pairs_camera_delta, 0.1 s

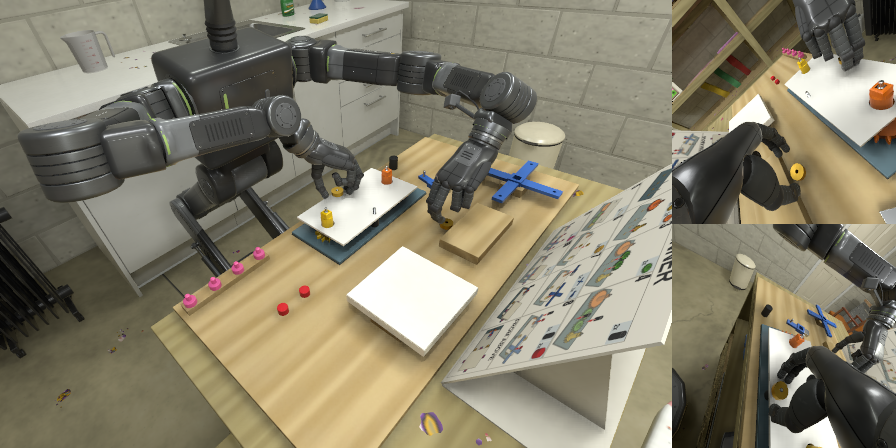R 1 -75 798, 7 77 64, 94 -27 21, 38, tips 15 21 124, 24 73 125, 7 73 125, -10 40 66, -22 39 60. L 224 -31 728, 7 77 64, 78 -44 44, 46, tips 15 -16 124, 23 -77 125, 7 -78 125, -9 -40 66, -21 -39 59. Base. Camera 519, -8 -77 -64

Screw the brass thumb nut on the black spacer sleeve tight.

R: position x=+1 y=-2 z=+0 grip=+1 thumb thumb_x=+0 thumb_y=+0 thumb_z=+0 index index_x=+1 index_y=+1 index_z=+0 middle middle_x=+0 middle_y=-1 middle_z=+0 ring ring_x=+0 ring_y=+0 ring_z=-1 little little_x=+0 little_y=+0 little_z=+0 | L: position x=+0 y=+0 z=+0 grip=+1 thumb thumb_x=+0 thumb_y=+0 thumb_z=+0 index index_x=+0 index_y=+0 index_z=+0 ring ring_x=+0 ring_y=+0 ring_z=+0 little little_x=+0 little_y=+0 little_z=+0 | base forward=+0 left=+0 turn_left=+0.0
